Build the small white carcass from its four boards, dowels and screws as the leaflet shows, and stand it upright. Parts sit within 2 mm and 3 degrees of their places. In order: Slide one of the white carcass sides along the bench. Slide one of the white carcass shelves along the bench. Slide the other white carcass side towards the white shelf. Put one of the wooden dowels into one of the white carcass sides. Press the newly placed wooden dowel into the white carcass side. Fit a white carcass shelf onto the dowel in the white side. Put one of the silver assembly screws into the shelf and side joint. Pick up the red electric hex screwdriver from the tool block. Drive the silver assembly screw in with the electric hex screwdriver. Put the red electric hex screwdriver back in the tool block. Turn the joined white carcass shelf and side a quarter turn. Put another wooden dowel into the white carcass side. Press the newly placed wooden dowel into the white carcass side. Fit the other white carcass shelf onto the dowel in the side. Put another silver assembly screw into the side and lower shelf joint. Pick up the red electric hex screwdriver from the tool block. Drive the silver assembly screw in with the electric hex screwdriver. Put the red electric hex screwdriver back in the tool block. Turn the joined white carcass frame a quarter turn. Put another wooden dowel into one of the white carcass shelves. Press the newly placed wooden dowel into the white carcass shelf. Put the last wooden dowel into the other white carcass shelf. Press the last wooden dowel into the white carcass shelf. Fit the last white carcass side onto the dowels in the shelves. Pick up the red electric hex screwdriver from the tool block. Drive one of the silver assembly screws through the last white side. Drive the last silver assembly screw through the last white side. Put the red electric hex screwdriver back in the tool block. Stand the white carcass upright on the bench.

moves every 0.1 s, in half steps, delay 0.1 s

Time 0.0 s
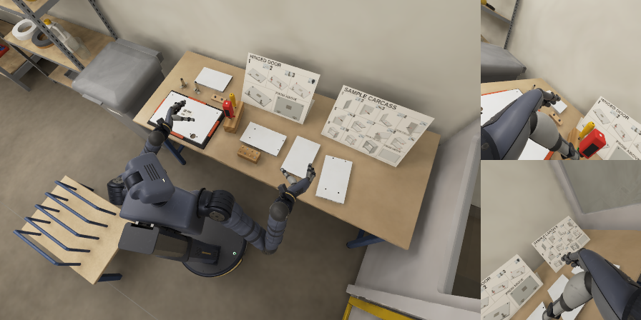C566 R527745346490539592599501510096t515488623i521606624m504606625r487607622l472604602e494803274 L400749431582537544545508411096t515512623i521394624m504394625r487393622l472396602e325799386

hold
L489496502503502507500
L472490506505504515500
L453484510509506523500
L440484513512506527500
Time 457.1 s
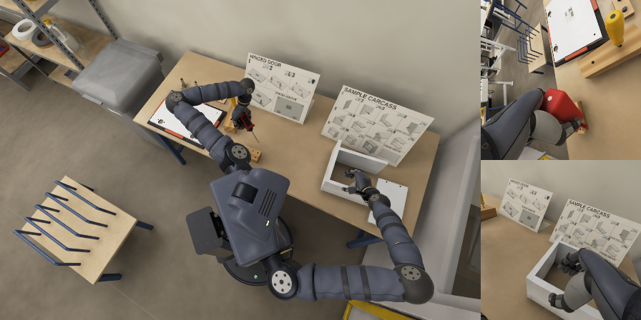C566 R584774338464591519532492595049t515515624i521579626m504579625r487580621l472582610e586690240 L471766420535589471593465505025t544471620i519426626m505436623r488435621l472433609e409695402

L456472550528520514500e494472482
L457478546528520514500e498460479
L458482542528522514500e495464476
L458486540525520516500
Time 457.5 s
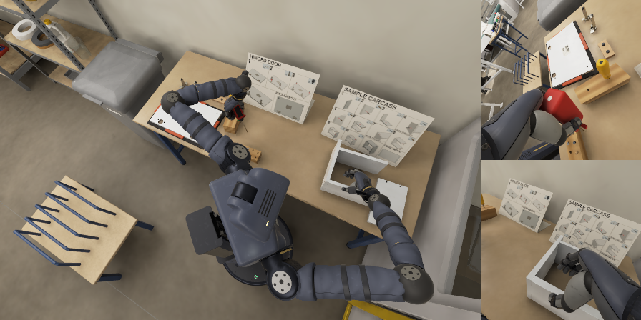C566 R584774338464591519532492595049t515515624i521579626m504579625r487580621l472582610e586690240 L461761432522596485596476484025t544471620i519426626m505436623r488435621l472433609e407690398

L459492538526520514500
L462498535528520514500
L465502531525518516500
L470504524521514515500
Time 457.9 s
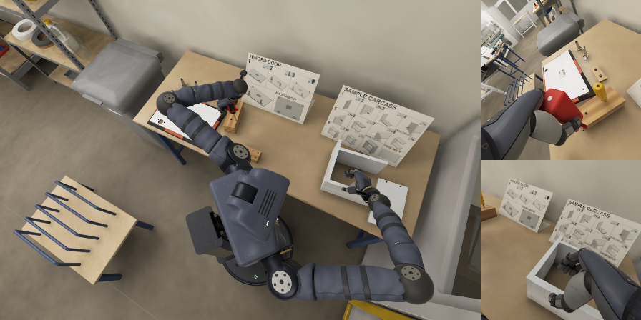C566 R584774338464591519532492595049t515515624i521579626m504579625r487580621l472582610e586690240 L451760441510600502594492466025t544471620i519426626m504436623r488435621l472433609e405685394

L478504518518512512500
L483504513515510507500
L488502510509506506500
L493500503505502503500
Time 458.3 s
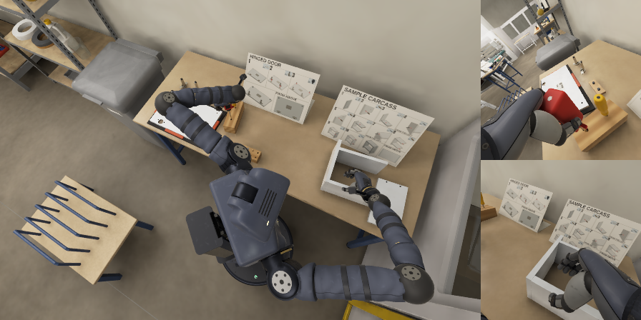C566 R584774338464591519532492595049t515515624i521579626m504579625r487580621l472582610e586690240 L446762445502599513591503458025t544471620i519426626m504436623r488435621l472433609e405682392

hold
hold
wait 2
L500504500
L502508500
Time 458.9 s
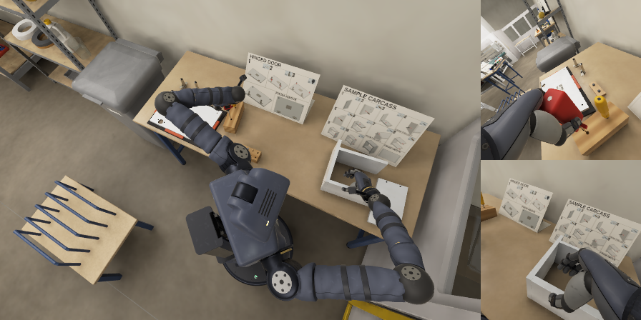C566 R584774338464591519532492595049t515515624i521579626m504579625r487580621l472582610e586690240 L446762445501599514590505458025t544471620i519426626m504436623r488435621l472433609e405682392

L502510500
L502510498
L502508498502502498500
L500506498
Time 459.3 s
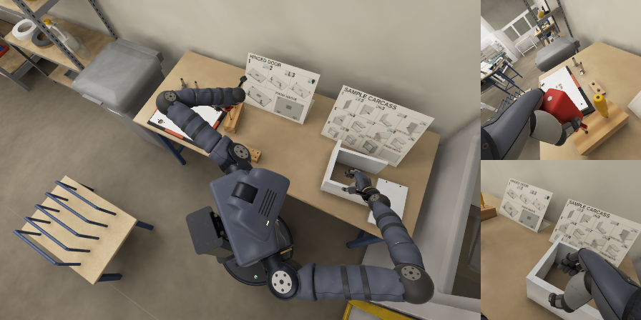C566 R584774338464591519532492595049t515515624i521579626m504579625r487580621l472582610e586690240 L446764446501599514590505458025t544471620i519426626m504436623r488435621l472433609e406683393

L500506498500500500500e499510504
L500506498
L500506500
L500506500
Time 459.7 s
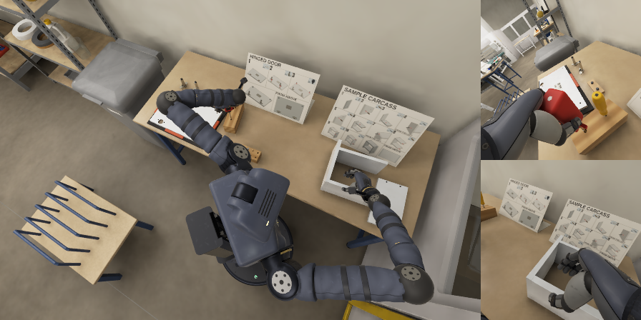C566 R584774338464591519532492595049t515515624i521579626m504579625r487580621l472582610e586690240 L446766446502599515590505457025t544471620i519426626m504436623r488435621l472433609e406684394

hold
hold
hold
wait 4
L498508498
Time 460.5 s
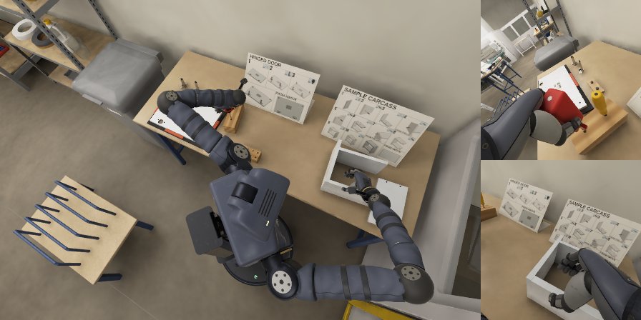C566 R584774338464591519532492595049t515515624i521579626m504579625r487580621l472582610e586690240 L446768446502599515590505457025t544471620i519426626m504436623r488435621l472433609e406684394

L498520498
L500526500
L500528500
L500526498
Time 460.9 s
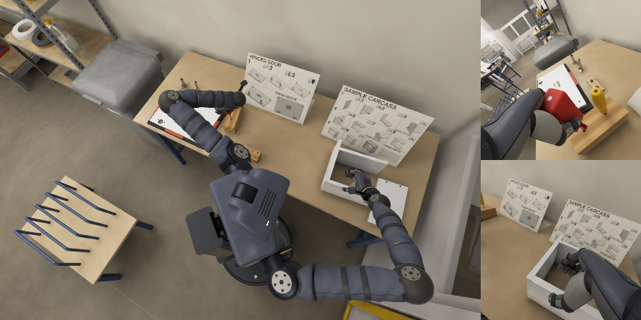C566 R584774338464591519532492595049t515515624i521579626m504579625r487580621l472582610e586690240 L446772446502599515590505457025t544471620i519426626m504436623r488435621l472433609e407685396

L500522498
L498518498
L498514500
L498512500
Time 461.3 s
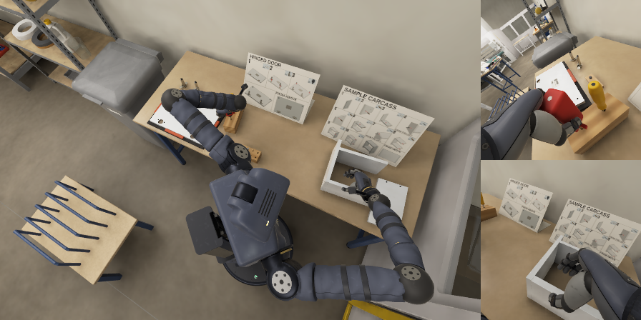C566 R584774338464591519532492595049t515515624i521579626m504579625r487580621l472582610e586690240 L446777446502599515590505457025t544471620i519426626m504436623r488435621l472433609e409687399

L500510500
L500508500
L498508498
hold
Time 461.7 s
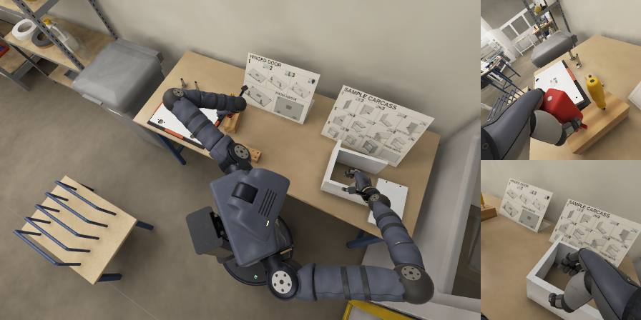C566 R584774338464591519532492595049t515515624i521579626m504579625r487580621l472582610e586690240 L446780446502599515590505457025t544471620i519426626m504436623r488435621l472433609e410687400

hold
L500496500
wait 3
L500500500t495479494i500516497m500504499
Lt501500500i500501500m500501500
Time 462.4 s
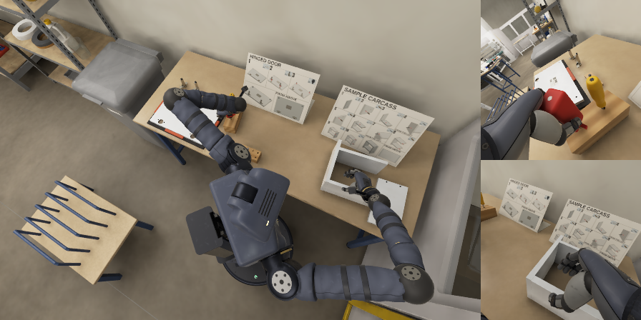C566 R584774338464591519532492595049t515515624i521579626m504579625r487580621l472582610e586690240 L446781446502599515590505457025t544471620i519426626m504436623r488435621l472433609e410688400

L498498498t500501500i500498500m500498500r500498500l500498500
Lt499502500i501497500m500497500r500497500l500497500
Lt498502500i500496500m500496500r500495500l500495500
Lt494509502i501493500m500491501r500490500l500489500
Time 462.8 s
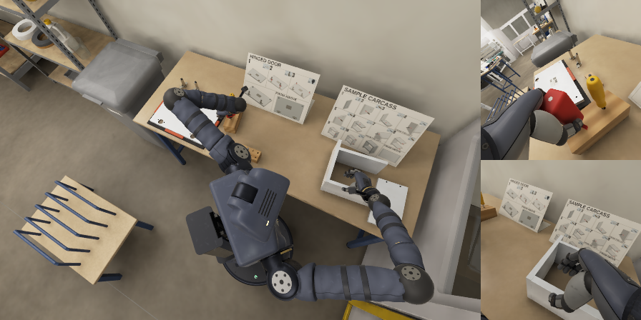C566 R584774338464591519532492595049t515515624i521579626m504579625r487580621l472582610e586690240 L446781446502599515590505457030t545474620i519423626m504435623r488433622l472432609e410688400

Lt483520504i501485499m500483502r500486500l500482500
Lt475521503m500483501r500485500l500484500
Lt483512502i501495500r500489500
Lt488502500i501503500m500495500
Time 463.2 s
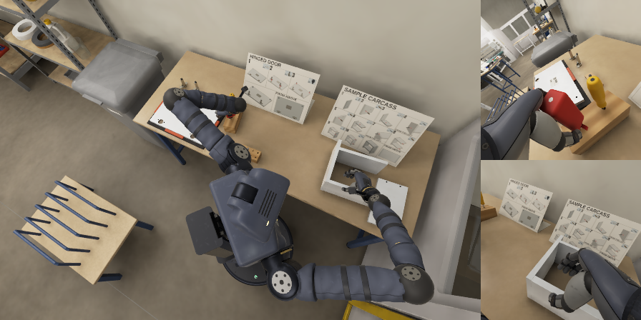C566 R584774338464591519532492595049t515515624i521579626m504579625r487580621l472582610e586690240 L446781446502599515590505457062t529492624i520410625m504418625r488418622l472413610e410688400

Lt494498500
hold
Lt498499500i500501500
hold
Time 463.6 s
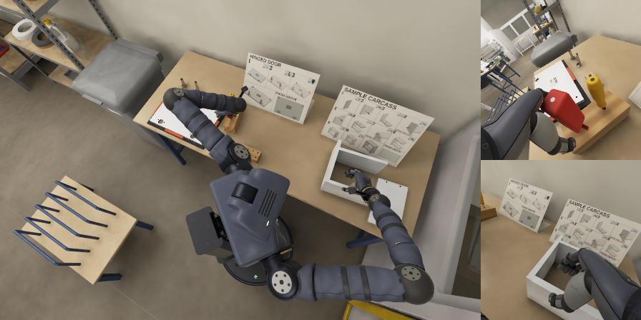C566 R584774338464591519532492595049t515515624i521579626m504579625r487580621l472582610e586690240 L446781446502599515590505457065t516493624i521413625m504414625r488412622l472411609e410688400

Lt499500500
R487488501502498500500 L500494500
R468468507506494501500 L500482498
R448450513510490502500 L499470494e487494483
R436436519513488505500 L498460491e484492478
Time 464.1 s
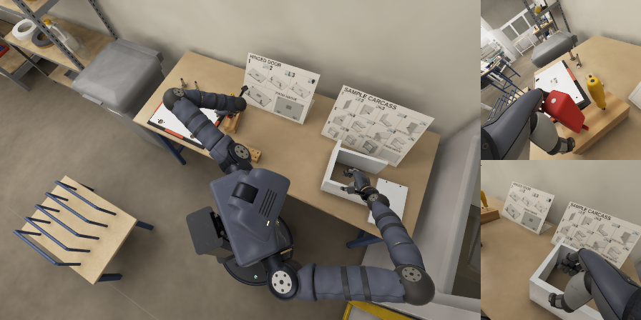C566 R581771339463591520530491595049t515515624i521579626m504579625r487580621l472582610e586688239 L446779446502599515590505457065t515493624i521413625m504414625r488412622l472411609e409687400

R432428520515488505500 L498444491t500494500i500505500m500505500r500505500l500503500e480484469
R436424521517490506500 L500426490
R442422520521490509500 L495440478500496498500t500494500i500505500m500505500r500505500l500503500
R449418519525490509500 L485482464500490492500t500499500i500501500m499500500r500504500l500504500
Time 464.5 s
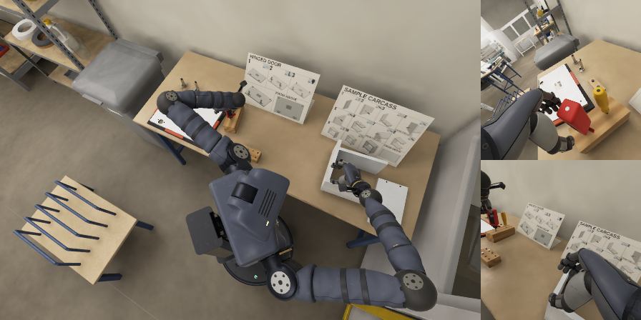C566 R567756343458587527522481596049t515515624i521579626m504579625r487580621l472582610e584684236 L446767444502599515590505457057t515489624i521417625m504417625r488416622l472414610e405683393

R457414519526492510500 L486526454499482485500t500489500i500506500m500503500l500504500
R469408520528496512500 L499560451500474482500t500498500i500503500m500502500l500502500
R490408518530500513500 L514574454500470480500t500490499i500506499m500504499l500501500e498532520
R510412512532504513500 L527570459498470481500t499504500i500499500m500501500e501540531
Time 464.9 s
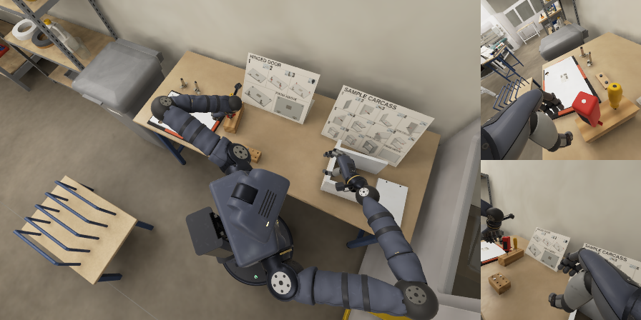C566 R557736348450577540519464591049t515515624i521579626m504579625r487580621l472582610e585688231 L444770434509598516595496469046t516482624i521422626m504420625r488420622l472418610e402683388

R532420503534510514500 L540558460496468483500
R551430491532516513500 L550550458496468483500
R568442480528520512500 L558542458495468485500t500502500
R578450472526524510500 L565534457495466487500
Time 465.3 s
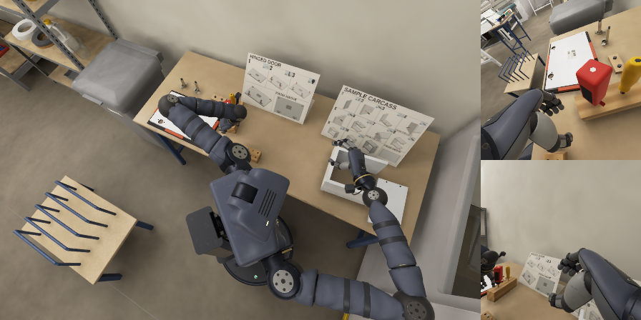C566 R562718350447560561529446579049t515515624i521579626m504579625r487580621l472582610e586699223 L453784425519596518598482493049t515485624i521421626m504421625r488420622l472418610e405692397

R583462465523526509500 L575528457492466488500
R587472458519528506500 L584518455490466490500
R586482451516530503500 L588510452490466492500
R584490445512532503500 L591502450491468494500
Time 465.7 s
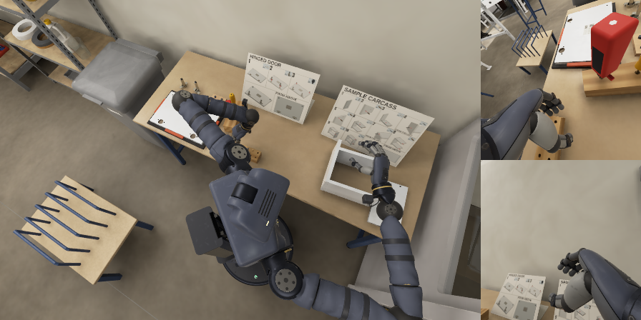C566 R581708343458545579546436561049t515515624i521579626m504579625r487580621l472582610e584710212 L469790416523595519594473520049t515485624i521421626m504421625r488420622l472418610e414702409

R579496438508532500500 L593494451491470496500
R574502432504532499500 L593488451488472497500
R569508429502534498500 L593484451488474499500
R562514423499534496500 L591480448489476502500
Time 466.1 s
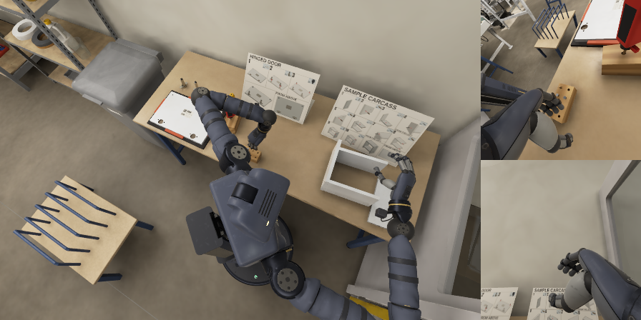C566 R600707330479539590559432544049t515515624i521579626m504579625r487580621l472582610e579715199 L490789405522596517586473543049t515485624i521421626m504421625r488420622l472419610e431713421

R554518420495534493500 L591478448491478502500
R547524418493534492500 L589478448491480504500e602528520
R539530416490534492500 L589476448491480504500
R531534417488532491500e448484450 L589474448491482504500
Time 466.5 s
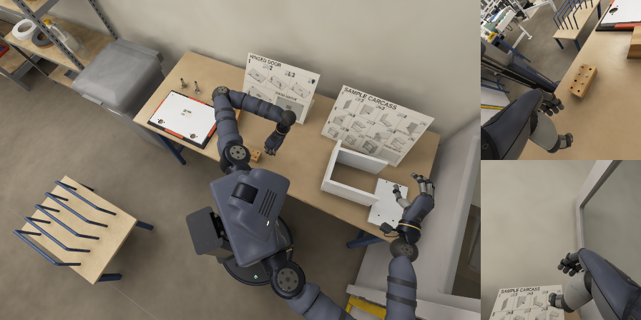C566 R613711312505542591566430529049t515515624i521579626m504579625r487580621l472582610e570715187 L510785393517598513578479559049t515485624i521421626m504421625r488420622l472419610e453721427

R518540418485530493500 L586476445491484504500
R507544420481530494500 L586478443493484505500
R498550424477528493500 L586478443492486507500
R489554428475526494500 L588478444492486507500
